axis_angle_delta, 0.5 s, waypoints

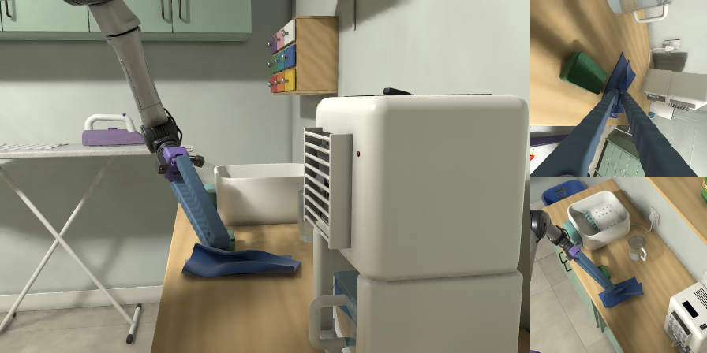R 350 -585 48, -78 -33 -53, -48 -23 85, 0. Camera -682 -554 357, 98 -13 -16, -14 -99 -1

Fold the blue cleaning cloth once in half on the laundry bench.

position: 0.0 0.5 1.5; rotation: 0.00 0.01 1.00 6.1
